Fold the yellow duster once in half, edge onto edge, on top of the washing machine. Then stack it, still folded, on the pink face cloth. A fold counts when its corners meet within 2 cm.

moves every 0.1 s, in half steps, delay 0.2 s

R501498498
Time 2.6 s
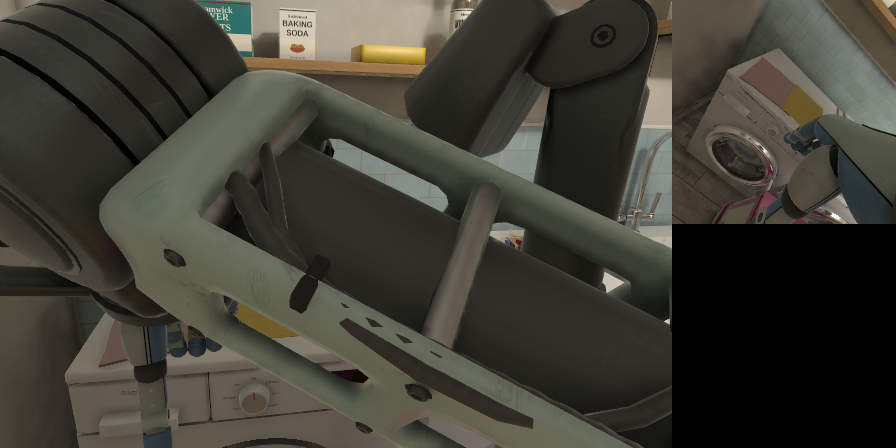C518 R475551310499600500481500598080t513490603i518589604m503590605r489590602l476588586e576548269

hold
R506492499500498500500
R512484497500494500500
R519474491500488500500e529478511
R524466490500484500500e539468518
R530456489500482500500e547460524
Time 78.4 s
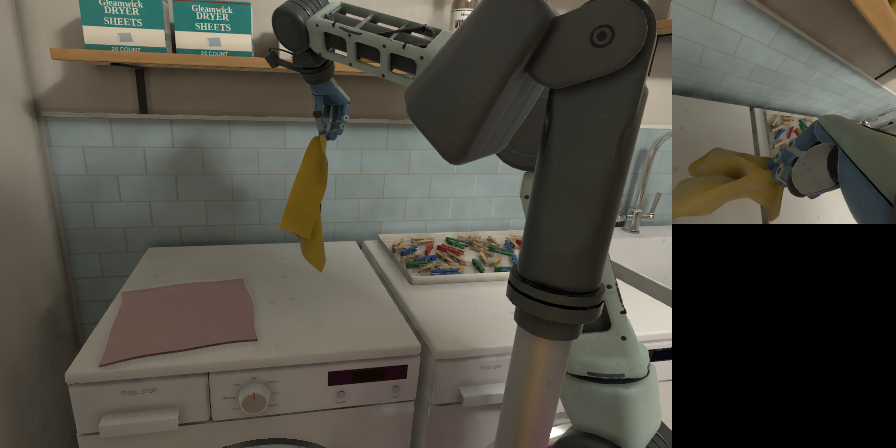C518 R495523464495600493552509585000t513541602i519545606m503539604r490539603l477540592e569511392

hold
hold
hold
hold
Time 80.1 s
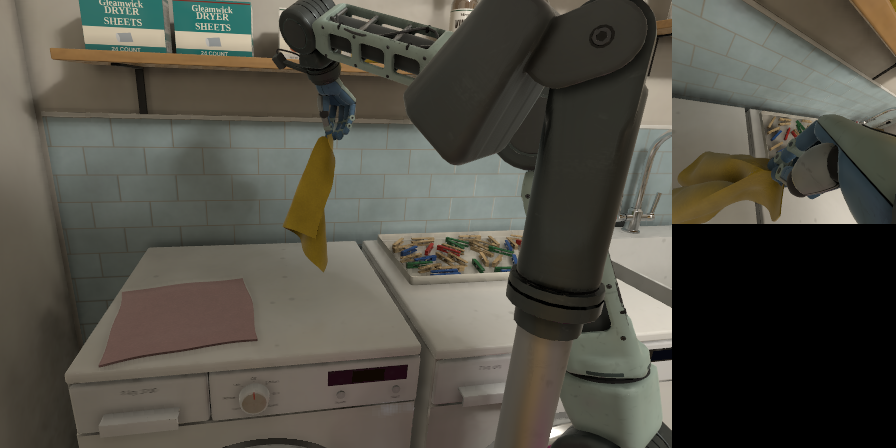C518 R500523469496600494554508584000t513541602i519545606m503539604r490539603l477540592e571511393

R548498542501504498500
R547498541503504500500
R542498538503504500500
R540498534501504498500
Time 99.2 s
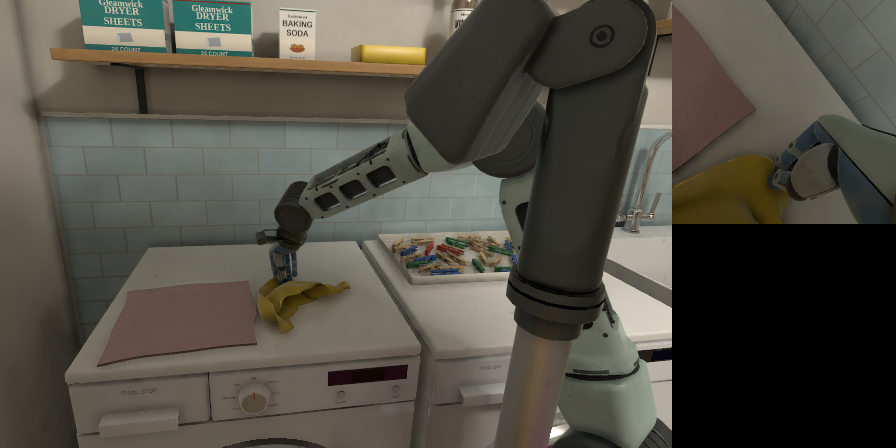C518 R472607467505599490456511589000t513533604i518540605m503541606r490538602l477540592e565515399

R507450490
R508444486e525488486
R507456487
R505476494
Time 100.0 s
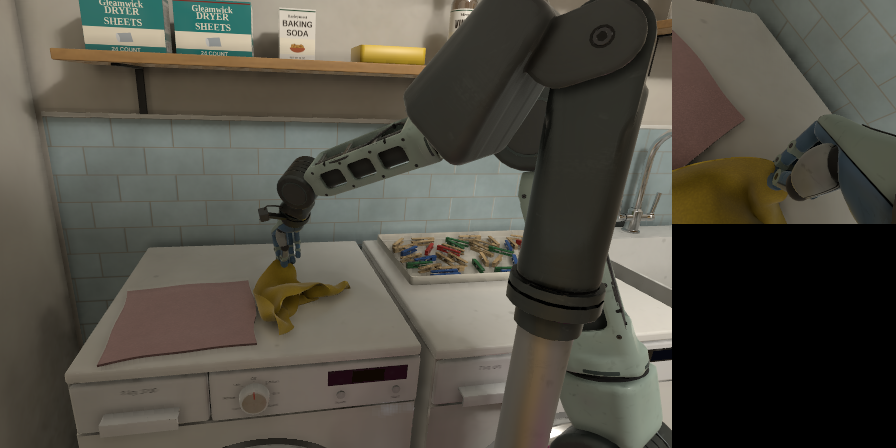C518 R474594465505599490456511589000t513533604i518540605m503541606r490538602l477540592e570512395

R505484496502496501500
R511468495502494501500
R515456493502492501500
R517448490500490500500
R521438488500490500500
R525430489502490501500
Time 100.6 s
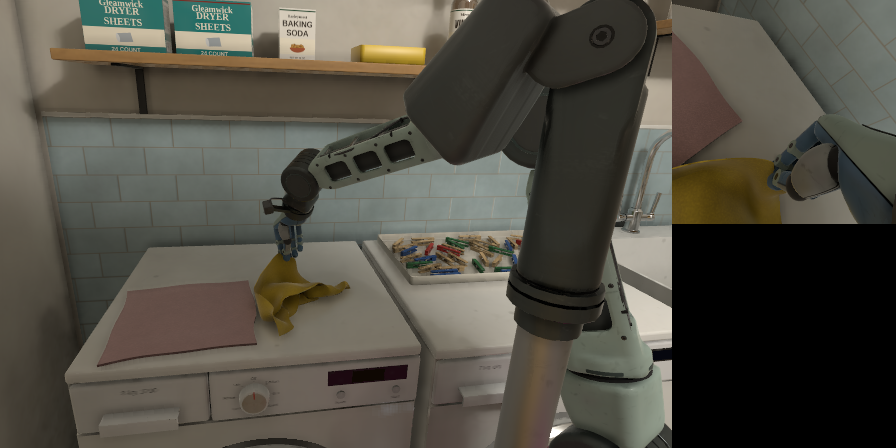C518 R476587464505600491451510587000t513533604i518540605m503541606r490538602l477540592e575510392

R531422485502488501500
R533414482500488500500
R536410481500488500500
R538414481500488500500
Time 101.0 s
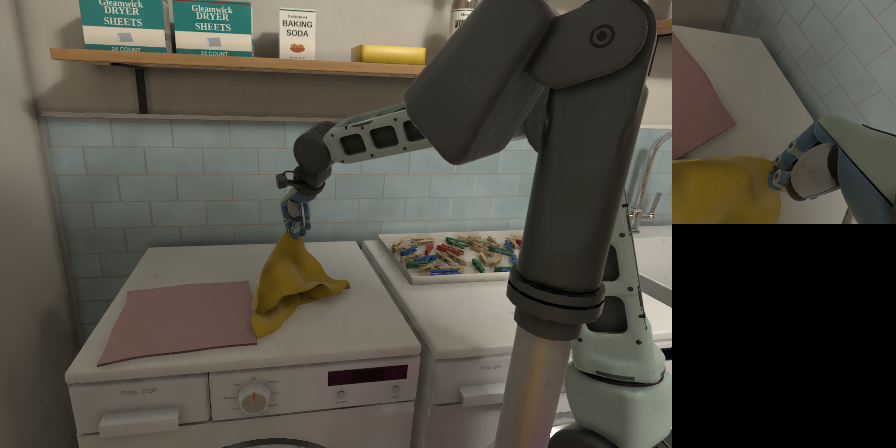C518 R482572461505600492444509582000t512534604i518540605m503541606r490538602l477540592e582506384

R538414478502486501500
R542412476502486501500
R545416476500488500500
R549418474500488500500
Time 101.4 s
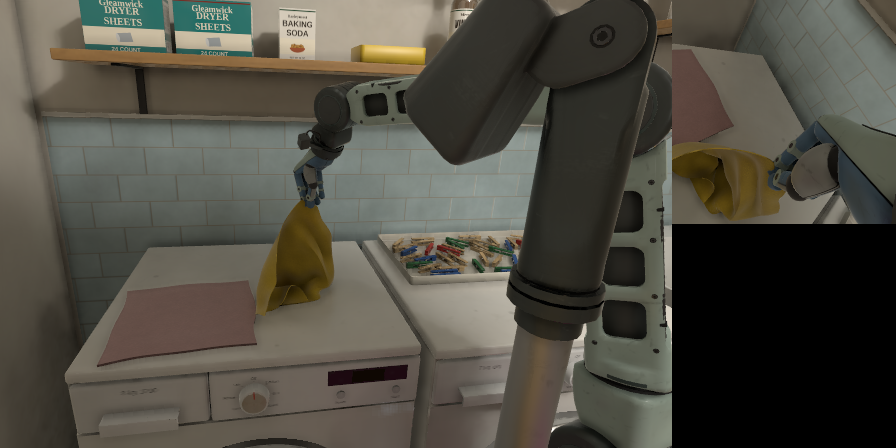C518 R490553457505600493436508576000t512534604i518540605m503541606r490538602l477540592e589504375

R550422472502488501500
R553422467502488501500i496475484
R555426465500488500500
R557432465500486500500
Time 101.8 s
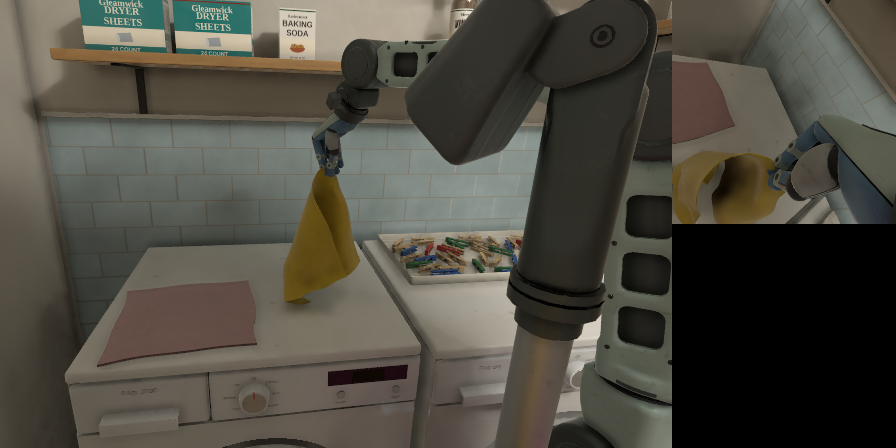C518 R501535451505600495429508570000t512534604i518540605m503541606r490538602l477540592e594502364

R557440465500486500500
R552450466500490500500
R548460468500492500500
R544468473
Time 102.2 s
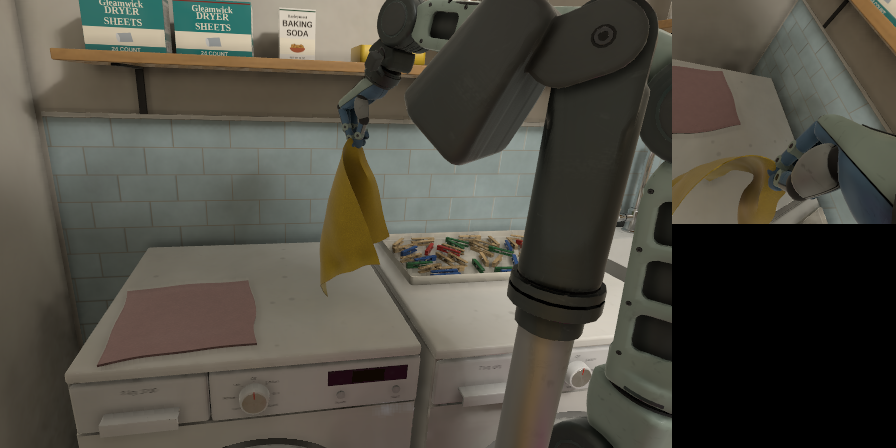C518 R513522444506600495423507563000t511534604i518539605m503542606r490538602l477540592e598502354

R538476475500498500500
R531482478
R523486485
R514492491
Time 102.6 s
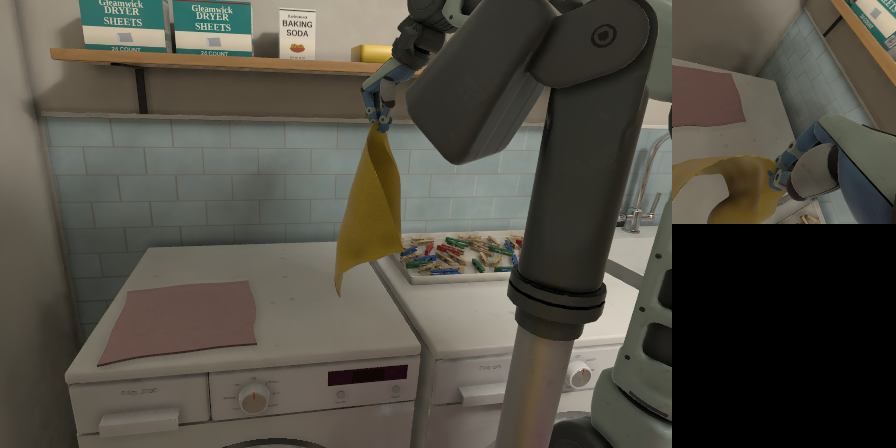C518 R522515438506600496421507561000t511534604i518539604m503542606r490538602l477540592e600503347

R507496493
hold
R500498497
hold
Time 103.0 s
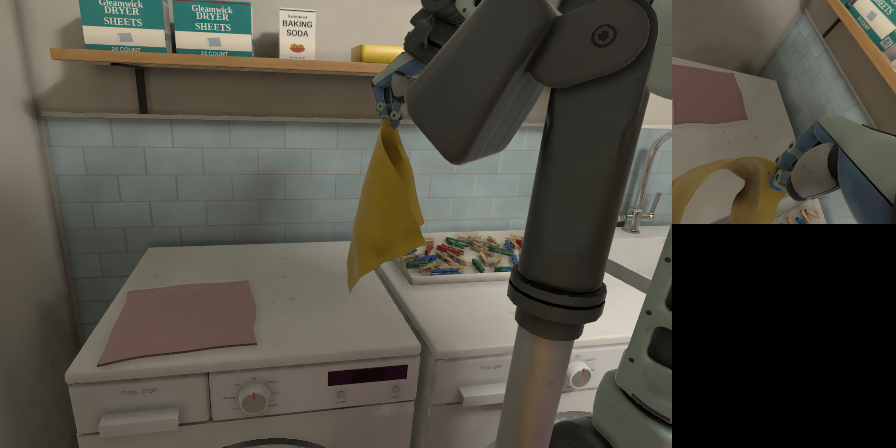C518 R525514437506600496421507561000t511534604i518539604m503542606r490538602l477540592e601503346

hold
hold
hold
R498500499
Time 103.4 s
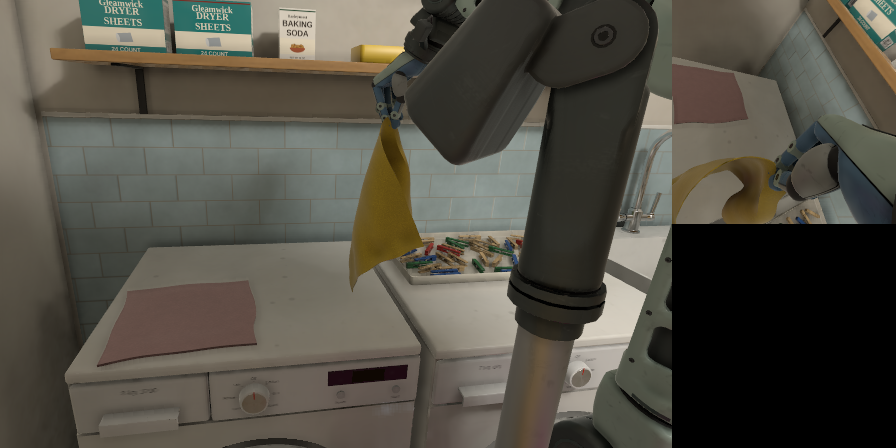C518 R525514437506600496421507561000t511534604i518539604m503542606r490538602l477540592e601503346

hold
hold
hold
hold
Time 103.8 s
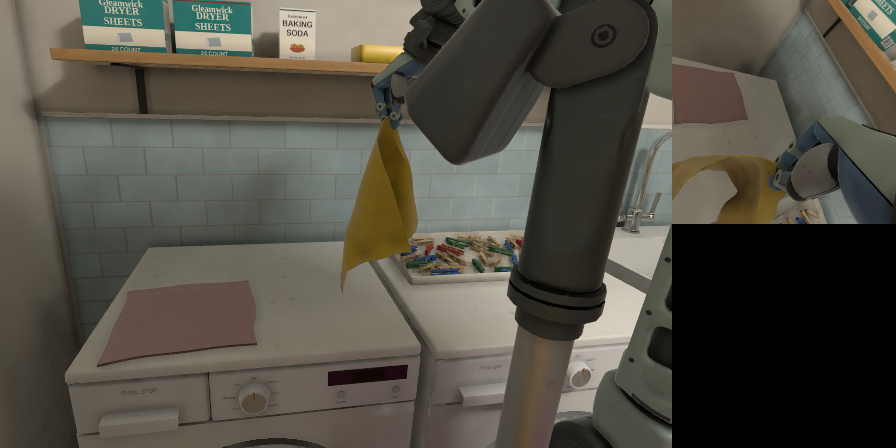C518 R525514437506600496421507561000t511534604i518539604m503542606r490538602l477540592e601503346

hold
hold
hold
hold
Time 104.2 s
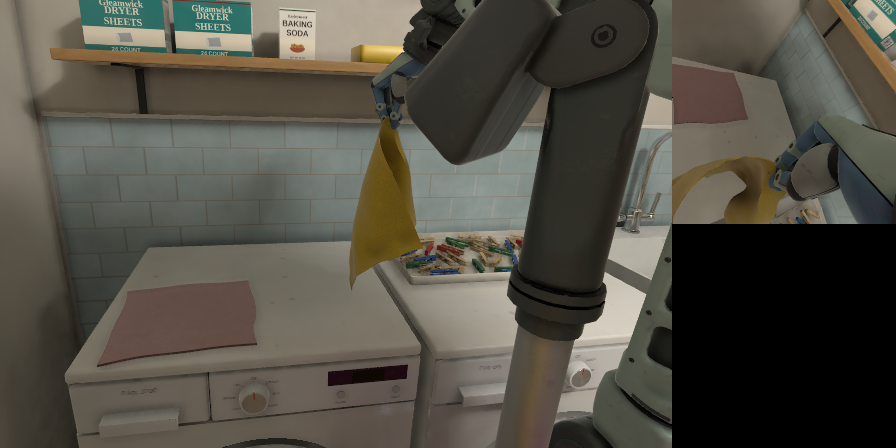C518 R525514437506600496421507561000t511534604i518539604m503542606r490538602l477540592e601503346

hold
hold
hold
hold
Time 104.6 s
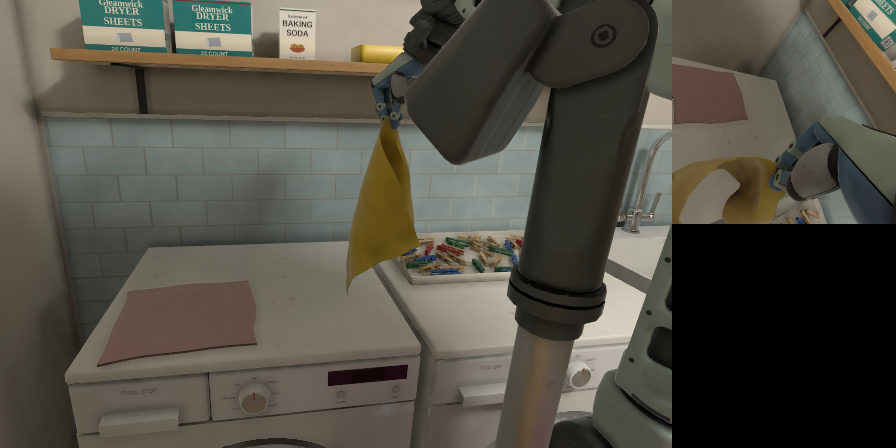C518 R525514437506600496421507561000t511534604i518539604m503542606r490538602l477540592e601503346

hold
hold
hold
hold
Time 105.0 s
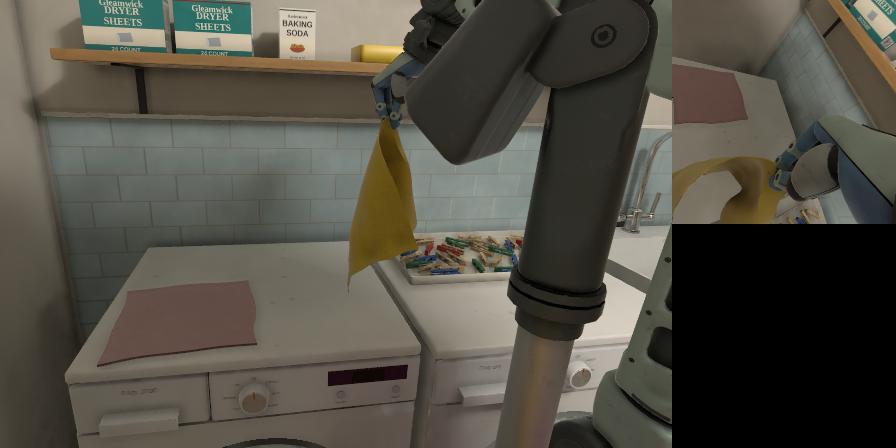C518 R525514437506600496421507561000t511534604i518539604m503542606r490538602l477540592e601503346

hold
hold
hold
hold
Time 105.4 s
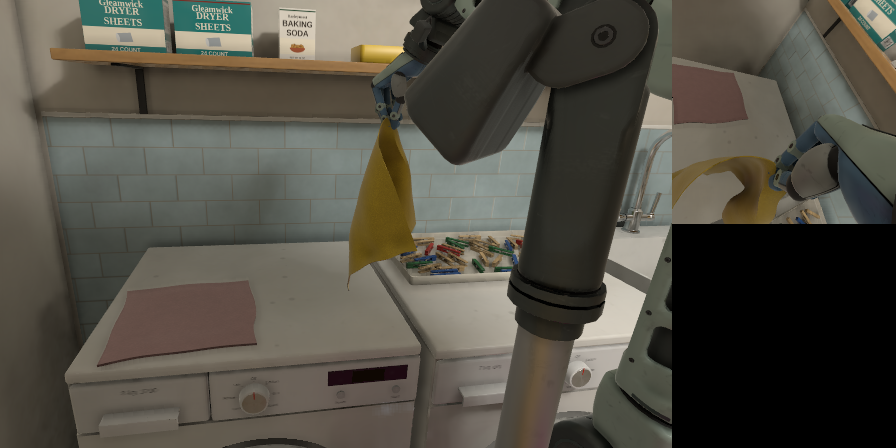C518 R525514437506600496421507561000t511534604i518539604m503542606r490538602l477540592e601503346

hold
hold
hold
hold
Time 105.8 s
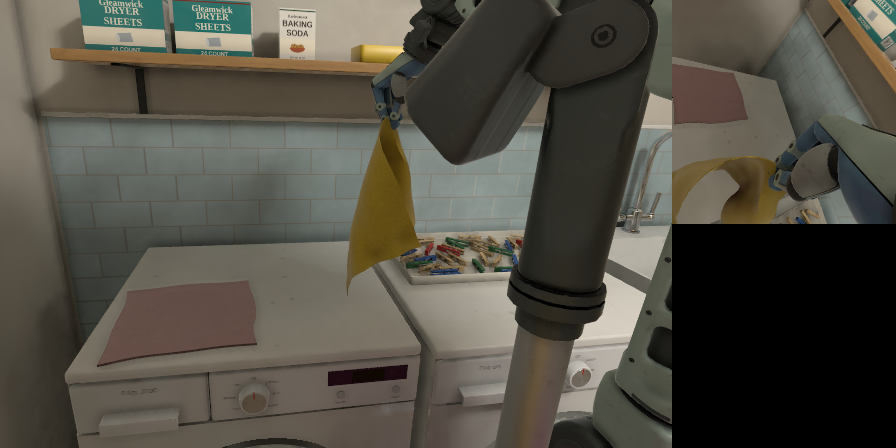C518 R525514437506600496421507561000t511534604i518539604m503542606r490538602l477540592e601503346

hold
hold
hold
hold
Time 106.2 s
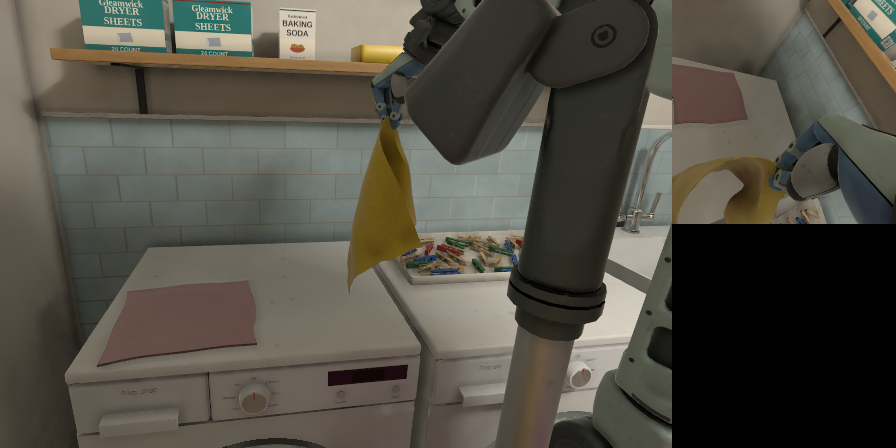C518 R525514437506600496421507561000t511534604i518539604m503542606r490538602l477540592e601503346

hold
hold
hold
hold
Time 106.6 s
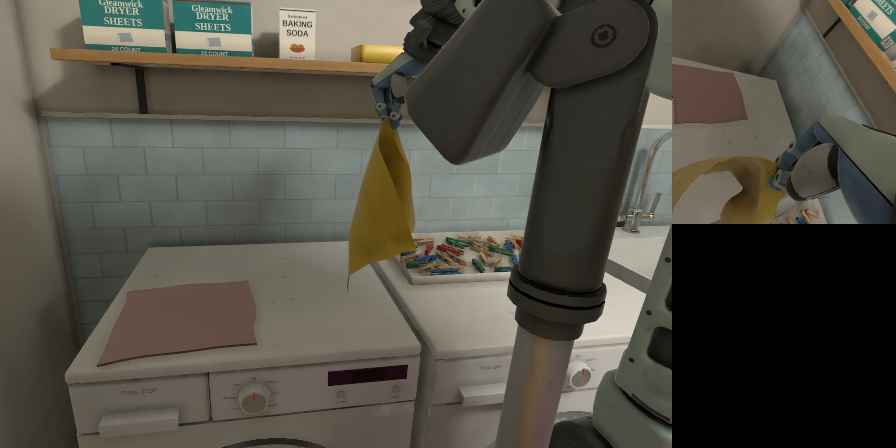C518 R525514437506600496421507561000t511534604i518539604m503542606r490538602l477540592e601503346

hold
hold
hold
hold
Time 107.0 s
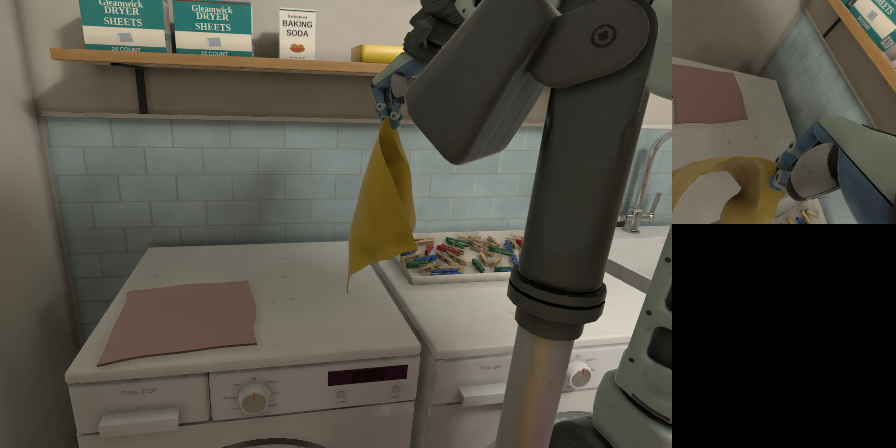C518 R525514437506600496421507561000t511534604i518539604m503542606r490538602l477540592e601503346

hold
hold
hold
hold
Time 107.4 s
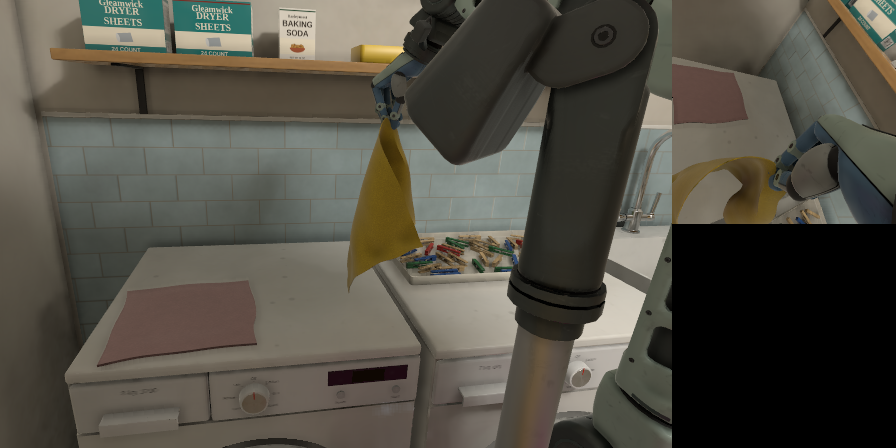C518 R525514437506600496421507561000t511534604i518539604m503542606r490538602l477540592e601503346

R507498493502508501500
R514498488502516501500
R519498484499520502500
R523500482500522500500
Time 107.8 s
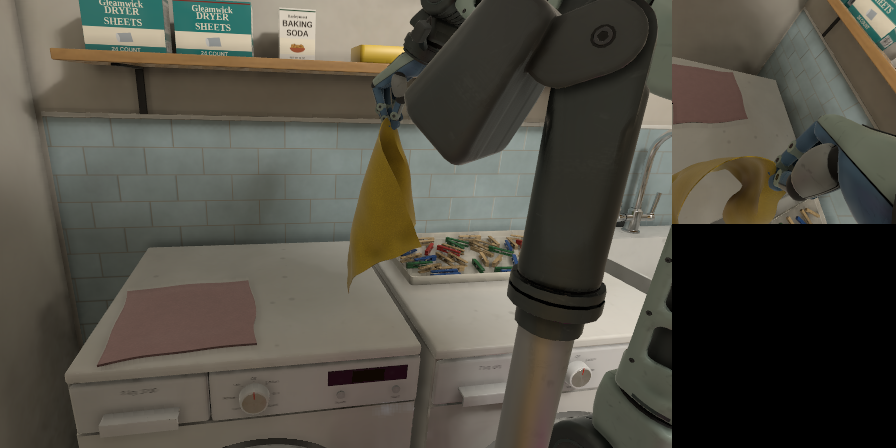C518 R526514436505600496423507564000t511534604i518539604m503542606r490538602l477540592e602503343

R530500479500526500500
R533500475500528500500
R537502473500528500500
R538502471500530500500
